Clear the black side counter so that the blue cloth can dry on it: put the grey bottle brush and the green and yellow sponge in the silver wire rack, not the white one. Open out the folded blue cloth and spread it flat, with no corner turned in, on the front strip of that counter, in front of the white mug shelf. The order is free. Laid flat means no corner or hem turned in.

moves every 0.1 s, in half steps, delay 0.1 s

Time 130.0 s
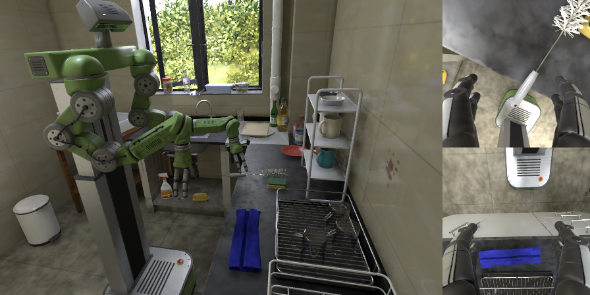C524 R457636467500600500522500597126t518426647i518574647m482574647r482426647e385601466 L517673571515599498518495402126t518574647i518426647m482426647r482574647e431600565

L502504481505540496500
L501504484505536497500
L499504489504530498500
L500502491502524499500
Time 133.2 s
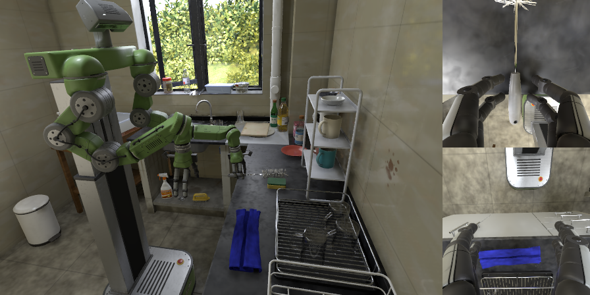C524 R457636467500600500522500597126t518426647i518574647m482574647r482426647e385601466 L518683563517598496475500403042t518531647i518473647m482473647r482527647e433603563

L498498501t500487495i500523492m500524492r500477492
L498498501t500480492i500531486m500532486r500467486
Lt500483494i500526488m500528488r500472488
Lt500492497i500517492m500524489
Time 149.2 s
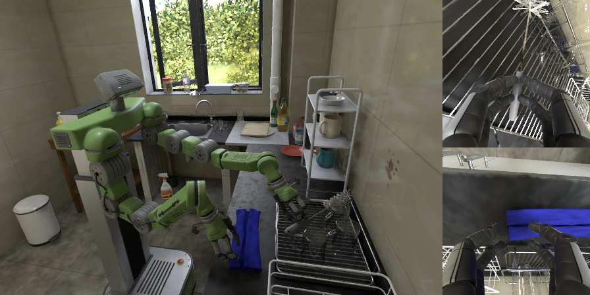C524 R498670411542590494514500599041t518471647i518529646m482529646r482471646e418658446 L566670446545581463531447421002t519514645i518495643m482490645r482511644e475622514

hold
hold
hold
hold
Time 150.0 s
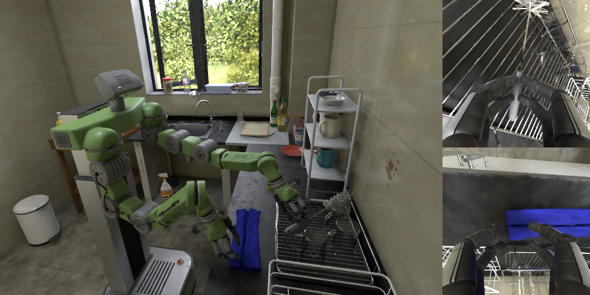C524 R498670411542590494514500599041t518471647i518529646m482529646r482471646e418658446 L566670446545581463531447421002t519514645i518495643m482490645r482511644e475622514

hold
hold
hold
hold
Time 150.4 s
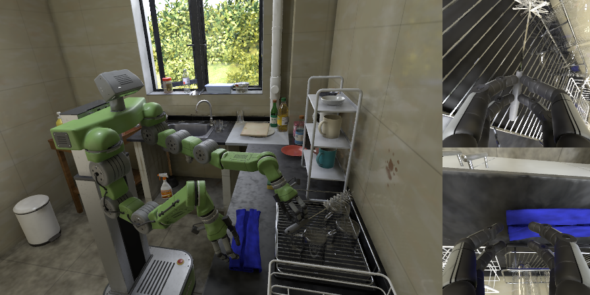C524 R498670411542590494514500599041t518471647i518529646m482529646r482471646e418658446 L566670446545581463531447421002t519514645i518495643m482490645r482511644e475622514

hold
hold
hold
hold
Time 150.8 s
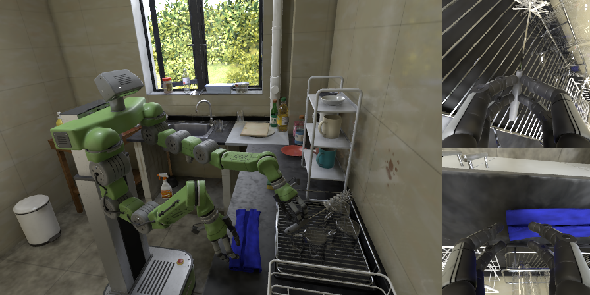C524 R498670411542590494514500599041t518471647i518529646m482529646r482471646e418658446 L566670446545581463531447421002t519514645i518495643m482490645r482511644e475622514

hold
hold
hold
hold
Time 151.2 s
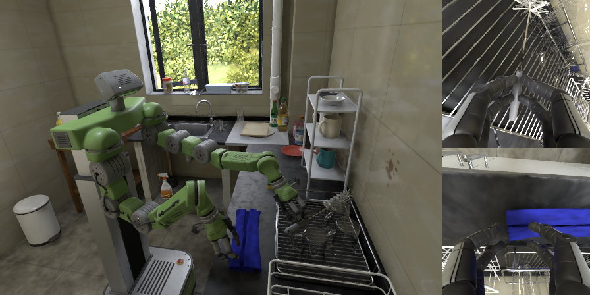C524 R498670411542590494514500599041t518471647i518529646m482529646r482471646e418658446 L566670446545581463531447421002t519514645i518495643m482490645r482511644e475622514

hold
hold
hold
hold
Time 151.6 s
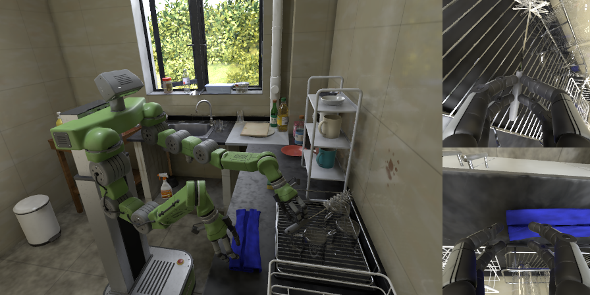C524 R498670411542590494514500599041t518471647i518529646m482529646r482471646e418658446 L566670446545581463531447421002t519514645i518495643m482490645r482511644e475622514

hold
hold
hold
hold
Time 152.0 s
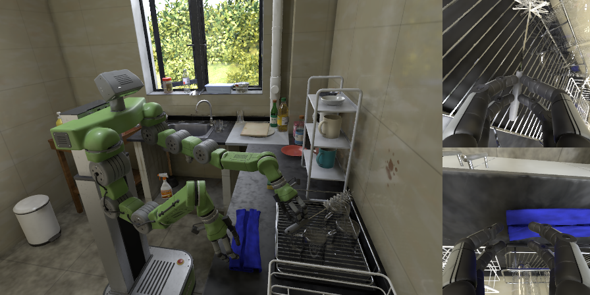C524 R498670411542590494514500599041t518471647i518529646m482529646r482471646e418658446 L566670446545581463531447421002t519514645i518495643m482490645r482511644e475622514

hold
hold
hold
hold
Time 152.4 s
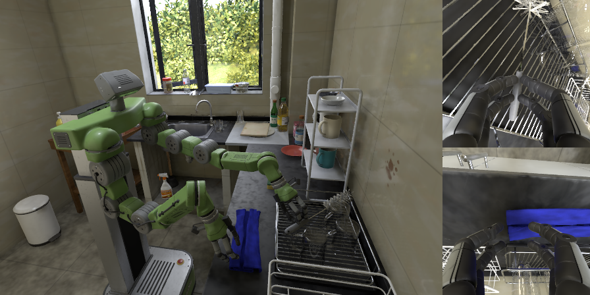C524 R498670411542590494514500599041t518471647i518529646m482529646r482471646e418658446 L566670446545581463531447421002t519514645i518495643m482490645r482511644e475622514

hold
hold
hold
hold
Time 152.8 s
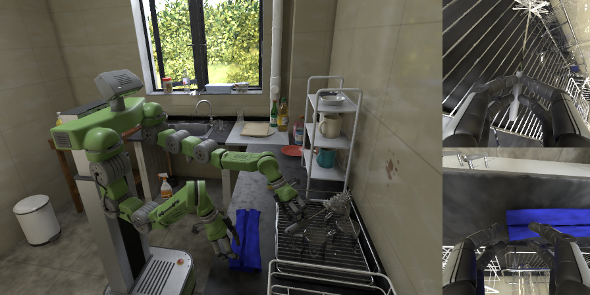C524 R498670411542590494514500599041t518471647i518529646m482529646r482471646e418658446 L566670446545581463531447421002t519514645i518495643m482490645r482511644e475622514

hold
hold
hold
hold
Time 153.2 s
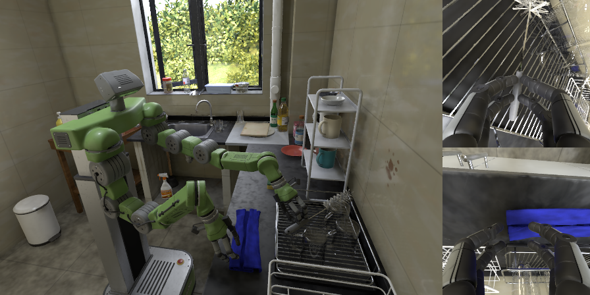C524 R498670411542590494514500599041t518471647i518529646m482529646r482471646e418658446 L566670446545581463531447421002t519514645i518495643m482490645r482511644e475622514

hold
hold
hold
hold
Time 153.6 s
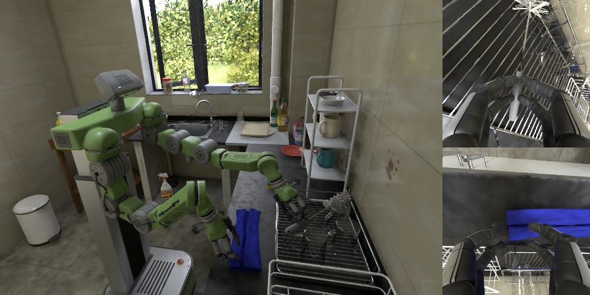C524 R498670411542590494514500599041t518471647i518529646m482529646r482471646e418658446 L566670446545581463531447421002t519514645i518495643m482490645r482511644e475622514

hold
hold
hold
hold
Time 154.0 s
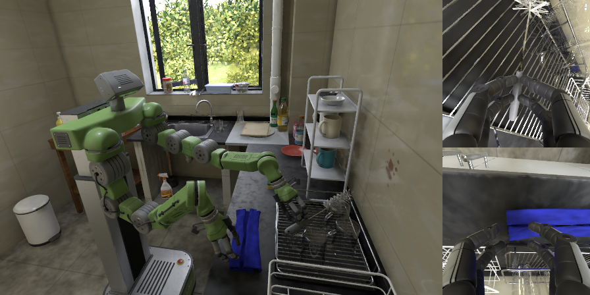C524 R498670411542590494514500599041t518471647i518529646m482529646r482471646e418658446 L566670446545581463531447421002t519514645i518495643m482490645r482511644e475622514

hold
hold
hold
hold
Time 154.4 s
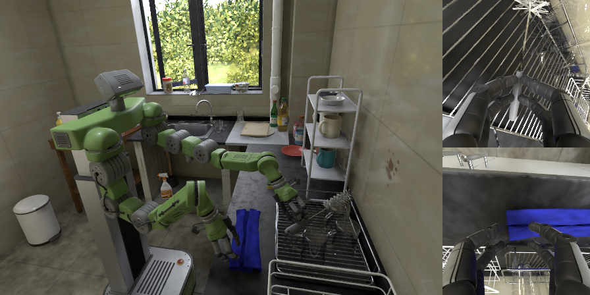C524 R498670411542590494514500599041t518471647i518529646m482529646r482471646e418658446 L566670446545581463531447421002t519514645i518495643m482490645r482511644e475622514

hold
hold
hold
hold
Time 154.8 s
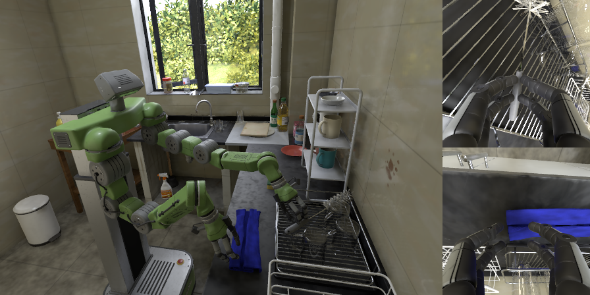C524 R498670411542590494514500599041t518471647i518529646m482529646r482471646e418658446 L566670446545581463531447421002t519514645i518495643m482490645r482511644e475622514

hold
hold
hold
hold
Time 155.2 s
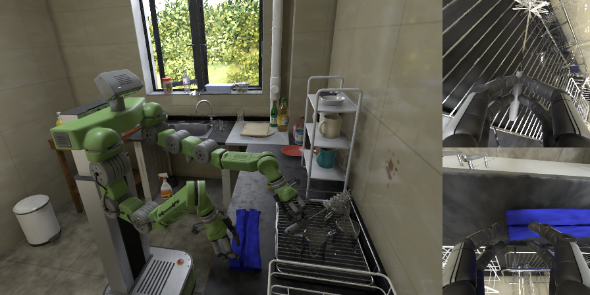C524 R498670411542590494514500599041t518471647i518529646m482529646r482471646e418658446 L566670446545581463531447421002t519514645i518495643m482490645r482511644e475622514

hold
L491504500503500501500
L486504498505500502500
L480506496506500504500
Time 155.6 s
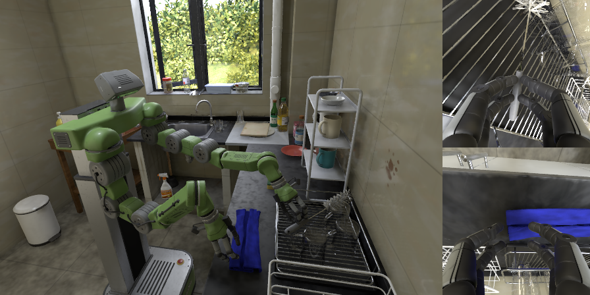C524 R498670411542590494514500599041t518471647i518529646m482529646r482471646e418658446 L566670446545582464531448421002t519514645i518495643m482490645r482511644e475621514

L476506496506500504500
L476506496506500504500
L480504496505500502500
L485504501
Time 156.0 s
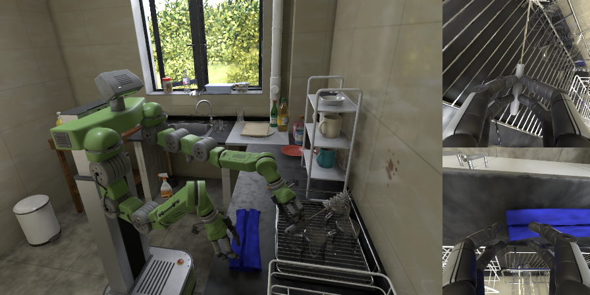C524 R498670411542590494514500599041t518471647i518529646m482529646r482471646e418658446 L563671445544584467532452419002t519514645i518495643m482490645r482511644e474618512

hold
hold
L495502503
hold
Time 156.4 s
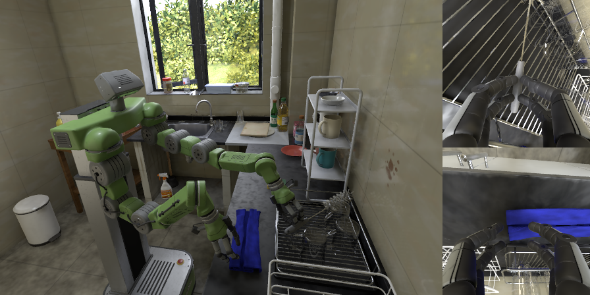C524 R498670411542590494514500599041t518471647i518529646m482529646r482471646e418658446 L562671444543584468532452418002t519514645i518495643m482490645r482511644e473620511

hold
hold
hold
hold
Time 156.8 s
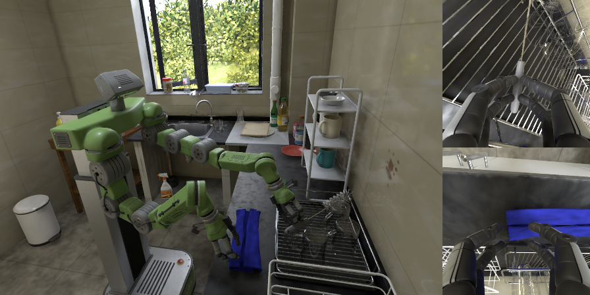C524 R498670411542590494514500599041t518471647i518529646m482529646r482471646e418658446 L562671444543584468532452418002t519514645i518495643m482490645r482511644e473620511

hold
hold
hold
hold
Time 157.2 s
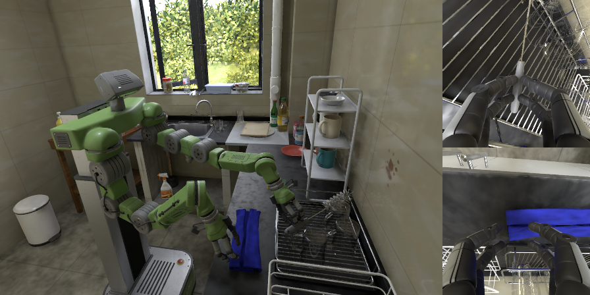C524 R498670411542590494514500599041t518471647i518529646m482529646r482471646e418658446 L562671444543584468532452418002t519514645i518495643m482490645r482511644e473620511

hold
hold
hold
hold
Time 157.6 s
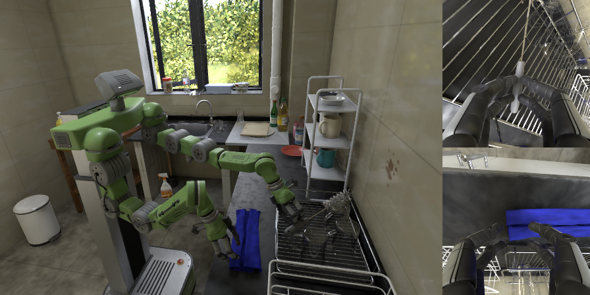C524 R498670411542590494514500599041t518471647i518529646m482529646r482471646e418658446 L562671444543584468532452418002t519514645i518495643m482490645r482511644e473620511

hold
hold
hold
hold
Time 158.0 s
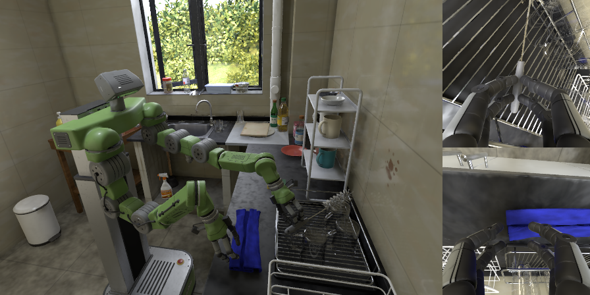C524 R498670411542590494514500599041t518471647i518529646m482529646r482471646e418658446 L562671444543584468532452418002t519514645i518495643m482490645r482511644e473620511

hold
hold
hold
hold
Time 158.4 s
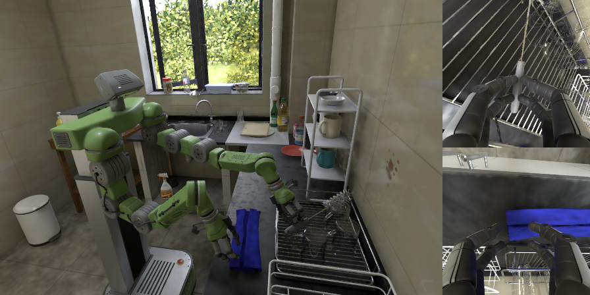C524 R498670411542590494514500599041t518471647i518529646m482529646r482471646e418658446 L562671444543584468532452418002t519514645i518495643m482490645r482511644e473620511

hold
hold
hold
hold
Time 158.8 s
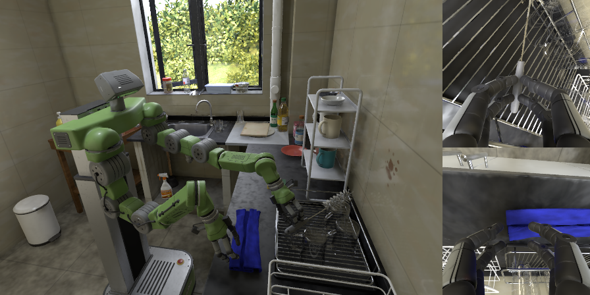C524 R498670411542590494514500599041t518471647i518529646m482529646r482471646e418658446 L562671444543584468532452418002t519514645i518495643m482490645r482511644e473620511

hold
hold
hold
hold
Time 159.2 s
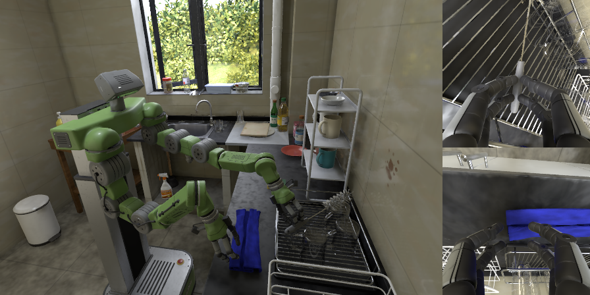C524 R498670411542590494514500599041t518471647i518529646m482529646r482471646e418658446 L562671444543584468532452418002t519514645i518495643m482490645r482511644e473620511

hold
hold
hold
hold
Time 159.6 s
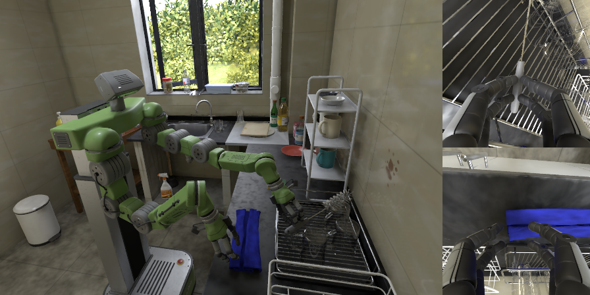C524 R498670411542590494514500599041t518471647i518529646m482529646r482471646e418658446 L562671444543584468532452418002t519514645i518495643m482490645r482511644e473620511

hold
hold
hold
hold
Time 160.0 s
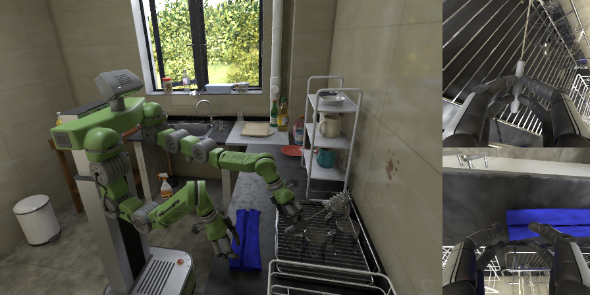C524 R498670411542590494514500599041t518471647i518529646m482529646r482471646e418658446 L562671444543584468532452418002t519514645i518495643m482490645r482511644e473620511

hold
hold
hold
hold
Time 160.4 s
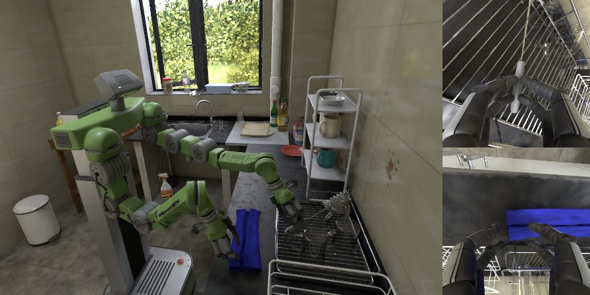C524 R498670411542590494514500599041t518471647i518529646m482529646r482471646e418658446 L562671444543584468532452418002t519514645i518495643m482490645r482511644e473620511

hold
hold
hold
hold
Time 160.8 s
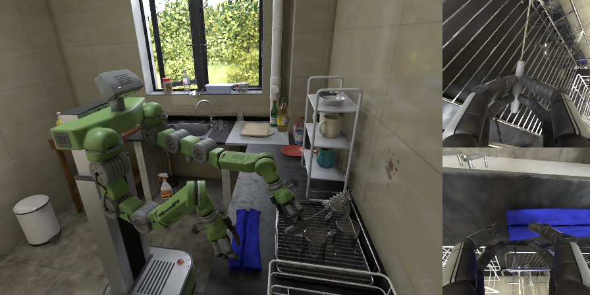C524 R498670411542590494514500599041t518471647i518529646m482529646r482471646e418658446 L562671444543584468532452418002t519514645i518495643m482490645r482511644e473620511

hold
hold
hold
hold
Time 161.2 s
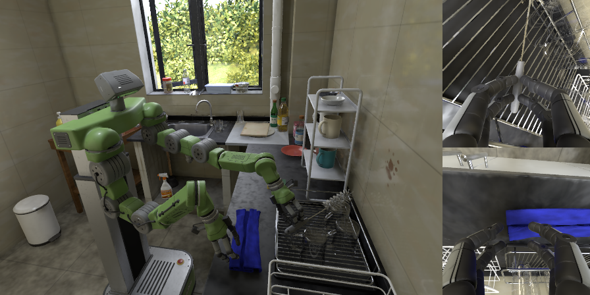C524 R498670411542590494514500599041t518471647i518529646m482529646r482471646e418658446 L562671444543584468532452418002t519514645i518495643m482490645r482511644e473620511

hold
hold
hold
hold
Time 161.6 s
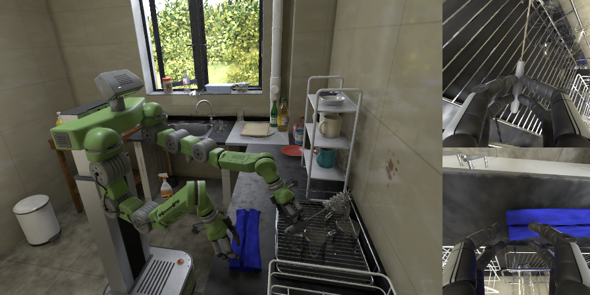C524 R498670411542590494514500599041t518471647i518529646m482529646r482471646e418658446 L562671444543584468532452418002t519514645i518495643m482490645r482511644e473620511

hold
hold
hold
hold
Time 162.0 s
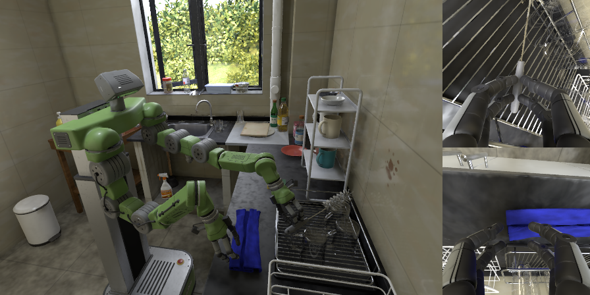C524 R498670411542590494514500599041t518471647i518529646m482529646r482471646e418658446 L562671444543584468532452418002t519514645i518495643m482490645r482511644e473620511

hold
hold
hold
hold
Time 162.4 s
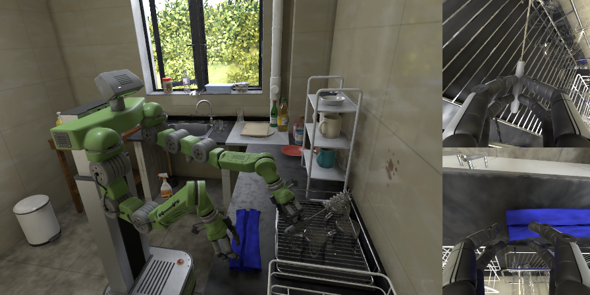C524 R498670411542590494514500599041t518471647i518529646m482529646r482471646e418658446 L562671444543584468532452418002t519514645i518495643m482490645r482511644e473620511

hold
L495500504t500503501i500497501m500501500r500499500e504480498
L497494504t500515503i500481504m500486503r500514503e504470498
L498474505500504500500t500530502i500462504m500467503r500532503e504476503
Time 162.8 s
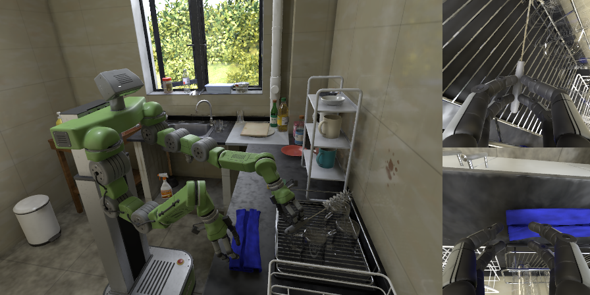C524 R499670411542590494514500599041t518471647i518529646m482529646r482471646e418658446 L562671444543584468533453418006t519516645i518494644m482490645r482511645e473618511

R499498503 L498454510500510500500t500532501i500459502m500461501r500538502e507490505
R511484508500498500500 L495436522500512500500t500522499i500471499m500472499r500528499e506528513
R522476514500494500500 L488436535500510500500
R535466517499490498500 L484442550502512499500r500505499
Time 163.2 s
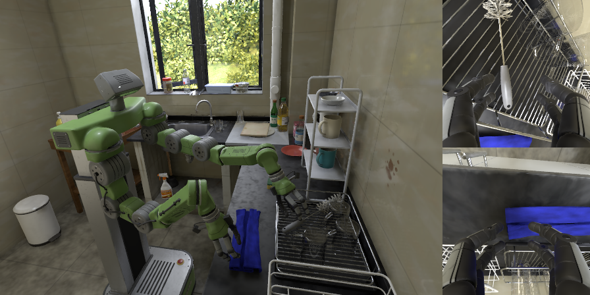C524 R500668411542591495513499599041t518471647i518529646m482529646r482471646e419657446 L562661447541585466527453416081t519549647i518453647m482452647r482548647e474618513

R553450523499486498500 L484456572509514500500
R570436531499482498500 L481472594515516499500i500499500
R576430534499480498500 L481484604517516499500
R579432535499482498500 L481490609520518499500
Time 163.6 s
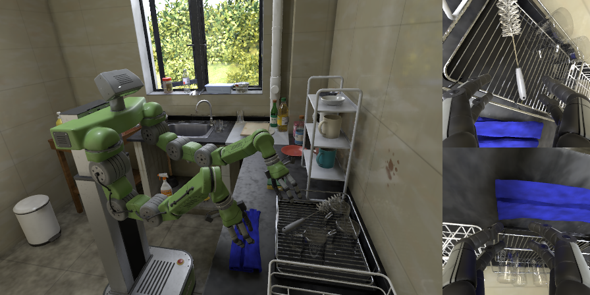C524 R513657416543590500502500600041t518471647i518529646m482529646r482471646e429648444 L559652463539586467517459411085t519551647i518449646m482449647r482551647e475630519

R580440537499482498500 L483492608520518499500
R583454540500482496500 L482494606520516499500
R584474542500482496500 L485498607521516501500
R582492543498482496500 L489504607521518501500
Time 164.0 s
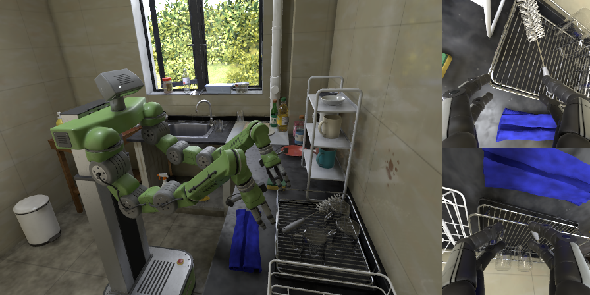C524 R531647424543590506488500599041t518471647i518529646m482529646r482471646e443634443 L555651485536590474505471404086t519551647i518449647m482449647r482551647e475638528

R579506544500484496500 L494510607520518499500
R576516543500484496500 L496516606520516499500
R574522540501484497500 L499522605520516499500
R573526541501484497500 L502526606520518499500
